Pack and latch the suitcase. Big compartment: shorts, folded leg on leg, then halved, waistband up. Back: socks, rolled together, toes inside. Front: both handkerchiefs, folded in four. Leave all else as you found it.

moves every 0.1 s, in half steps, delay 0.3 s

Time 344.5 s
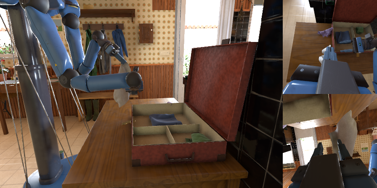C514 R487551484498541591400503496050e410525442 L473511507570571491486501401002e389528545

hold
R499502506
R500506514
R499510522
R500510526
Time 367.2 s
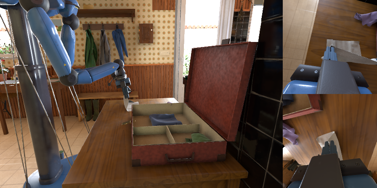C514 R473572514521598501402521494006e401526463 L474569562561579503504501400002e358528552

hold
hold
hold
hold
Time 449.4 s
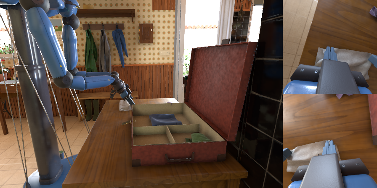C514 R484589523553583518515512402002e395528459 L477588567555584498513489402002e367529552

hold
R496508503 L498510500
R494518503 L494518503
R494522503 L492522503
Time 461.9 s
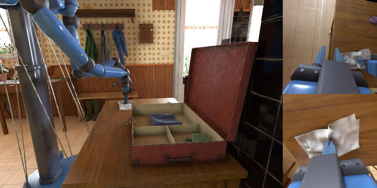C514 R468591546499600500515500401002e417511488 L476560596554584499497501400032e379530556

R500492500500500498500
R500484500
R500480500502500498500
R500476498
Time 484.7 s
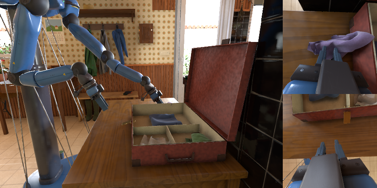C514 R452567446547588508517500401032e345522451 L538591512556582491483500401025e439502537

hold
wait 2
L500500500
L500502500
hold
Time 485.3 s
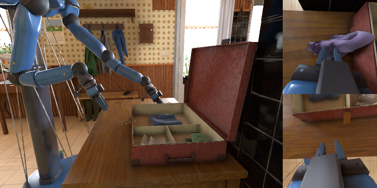C514 R452567446547588508517500401032e345522451 L538591512556582491483500401025e440501536

L500502500
hold
L500502500
hold
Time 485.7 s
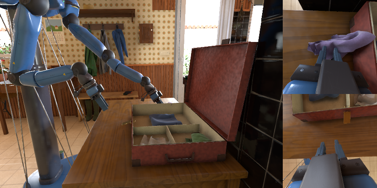C514 R452567446547588508517500401032e345522451 L538592512556582491483500401025e441500536

hold
hold
hold
L498500500500500500490
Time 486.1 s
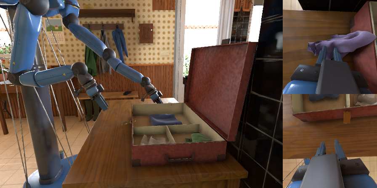C514 R452567446547588508517500401032e345522451 L538592512556582491484500401025e442498536

L498500500500500500490
L500502500500500500490
L500502500500500500490
L500500500500500500493
L498502500500500500494
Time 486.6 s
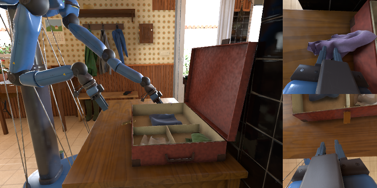C514 R452567446547588508517500401032e345522451 L538592512556582491483500401021e442499536

hold
hold
hold
hold
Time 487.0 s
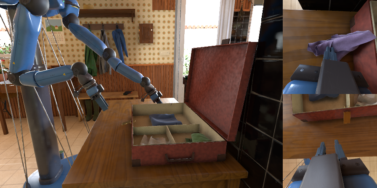C514 R452567446547588508517500401032e345522451 L538592512556582491483500401002e443498536

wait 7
L500500502
hold
hold
L498500500
hold
hold
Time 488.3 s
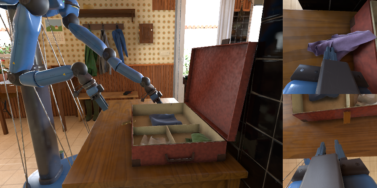C514 R452567446547588508517500401032e345522451 L538592512556582491483500401002e443498536

hold
hold
hold
hold
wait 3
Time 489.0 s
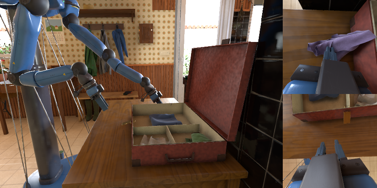C514 R452567446547588508517500401032e345522451 L538592512556582491483500401002e442499536

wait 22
L503494504
L499482506
L495476507
L491464507
L490444512502498500500
L486436516
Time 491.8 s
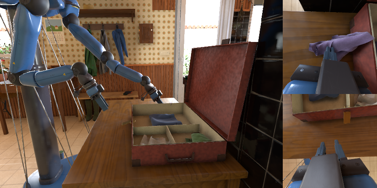C514 R452567446546588508517500401032e345522451 L538590513556582491483501401002e438503537

L487434518
L487436518500498498500
L487436518499498496500
L485434519499498496500
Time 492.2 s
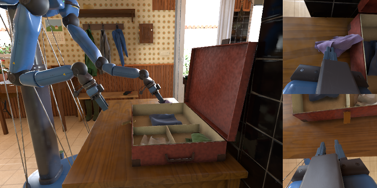C514 R452567446547588508517500401032e345522451 L535578516556582492484501401002e428512541

L485434521499498496500
L485434521499498496500
L485434521500498498500
L484434517499498496500
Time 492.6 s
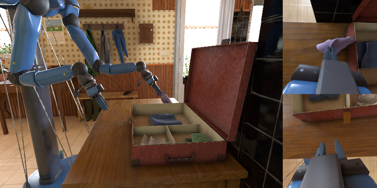C514 R452567446546588508517500401032e345522451 L532564520558581492486501401003e420517543

L480438515499498496500
L474440516499498496500
L470438515499498494500
L468440513499498494500
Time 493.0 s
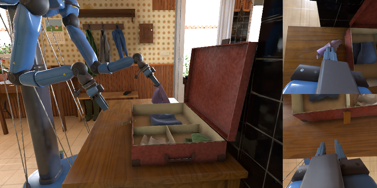C514 R452567446547588508517500401032e345522451 L528549524561579493487501401002e416520545

L466440513499498494500
L466442515499498494500
L468442515501500494500
L468442513501500496500
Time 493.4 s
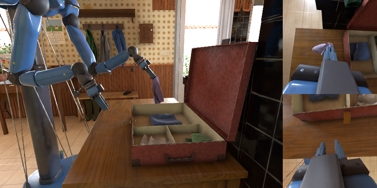C514 R452567446547588508517500401032e345522451 L521536527564577493488501401002e412522547

L465440511499498496500
L459446510499498494500
L451458508
L442466507499500496500
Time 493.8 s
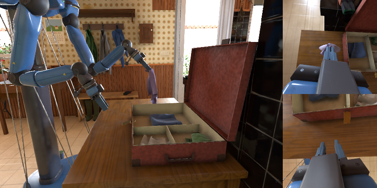C514 R452567446547588508517500401032e345522451 L513523531567574494489501401002e408524548

L440466505499498496500
L440468505499498496500
L442470505499498496500
L450474504
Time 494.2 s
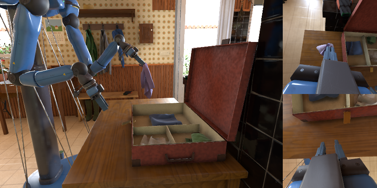C514 R452567446547588508517500401032e345522451 L502514532570571494490501401002e403525549

L464480502500500498500
L480490501
L492498501
hold
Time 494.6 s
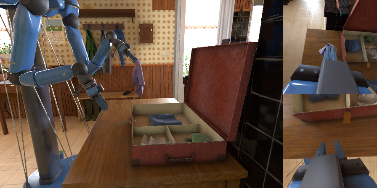C514 R452567446547588508517500401032e345522451 L490507533572569494491501400002e397527549

hold
hold
hold
hold
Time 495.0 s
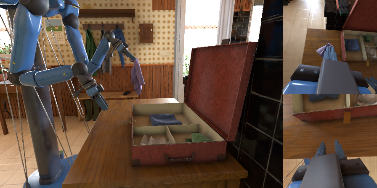C514 R452567446547588508517500401032e345522451 L488507533572569494491501400002e395528550

hold
hold
hold
hold
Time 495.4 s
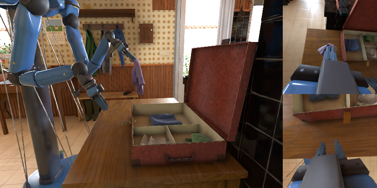C514 R452567446547588508517500401032e345522451 L488507533572569494491501400002e395528550

hold
hold
hold
hold
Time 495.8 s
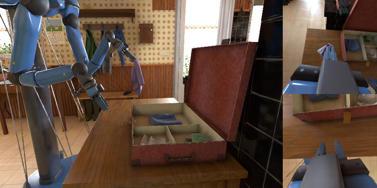C514 R452567446547588508517500401032e345522451 L488507533572569494491501400002e395528550

hold
hold
hold
hold
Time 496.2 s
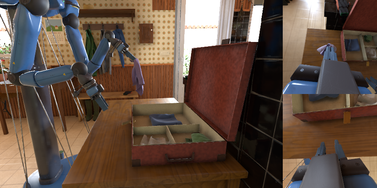C514 R452567446547588508517500401032e345522451 L488507533572569494491501400002e395528550

hold
hold
hold
hold
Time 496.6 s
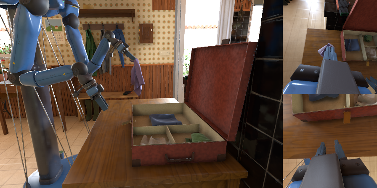C514 R452567446547588508517500401032e345522451 L488507533572569494491501400002e395528550

hold
hold
hold
hold
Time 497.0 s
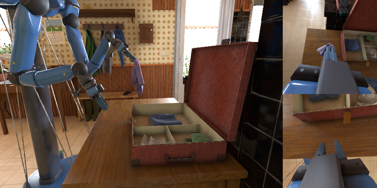C514 R452567446547588508517500401032e345522451 L488507533572569494491501400002e395528550

hold
hold
hold
hold
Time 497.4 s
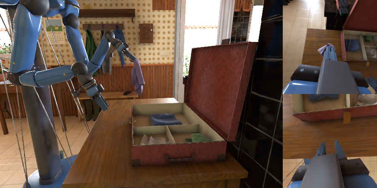C514 R452567446547588508517500401032e345522451 L488507533572569494491501400002e395528550

hold
hold
hold
hold
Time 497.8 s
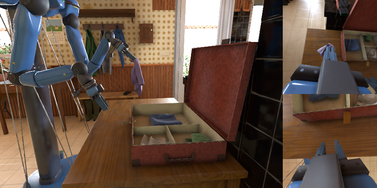C514 R452567446547588508517500401032e345522451 L488507533572569494491501400002e395528550

hold
hold
hold
hold
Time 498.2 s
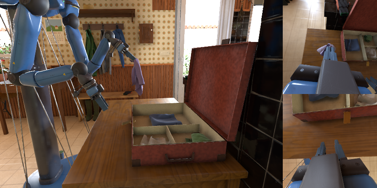C514 R452567446547588508517500401032e345522451 L488507533572569494491501400002e395528550

hold
hold
hold
hold
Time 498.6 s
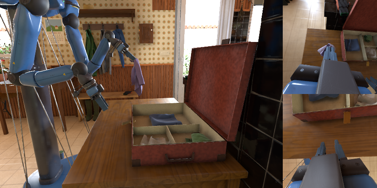C514 R452567446547588508517500401032e345522451 L488507533572569494491501400002e395528550

hold
hold
hold
hold
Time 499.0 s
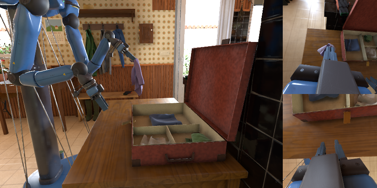C514 R452567446547588508517500401032e345522451 L488507533572569494491501400002e395528550

hold
hold
hold
hold
hold
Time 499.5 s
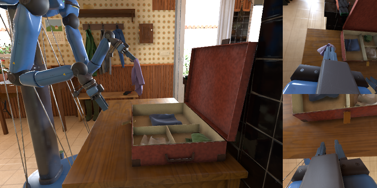C514 R452567446547588508517500401032e345522451 L488507533572569494491501400002e395528550

hold
R506492513501494496518
R512482528505486491500
R518474540506482487500
R521470547507478483500
